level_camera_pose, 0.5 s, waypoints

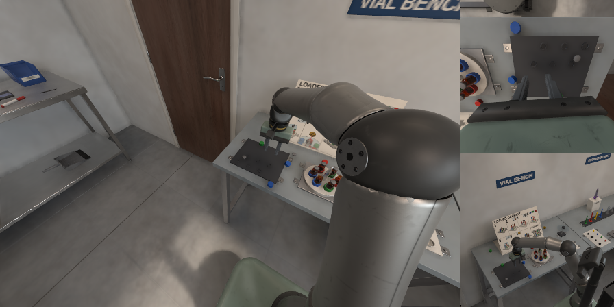R 174 459 460, 0 100 0, -90 0 44, 35. Base. Camera 557, 0 72 69, 100 0 0
R544615365500600500410500544035 B500500500

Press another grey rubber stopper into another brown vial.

R519627372500600500414500551035
